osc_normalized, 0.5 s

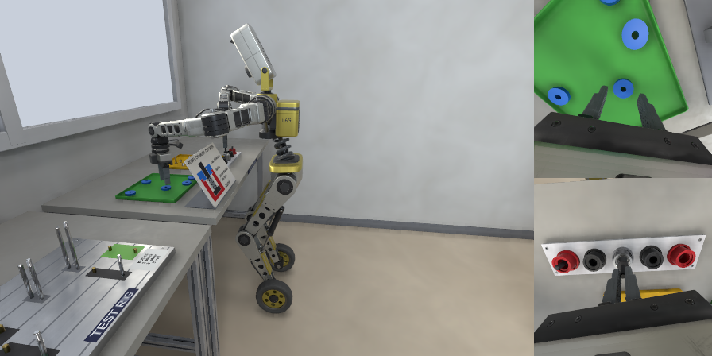R 278 -43 98, 0 0 -100, -17 99 0, 9. L 415 400 49, 0 0 -100, -70 71 0, 52. Base. Camera -151 1414 449, 12 -93 -34, -99 -13 0

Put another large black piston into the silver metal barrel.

[-0.004, -0.002, -0.030, 0.000, 0.000, 0.000, 0.89, 0.000, 0.000, 0.000, 0.000, 0.000, 0.000, 0.05, 0.000, 0.000, 0.000]
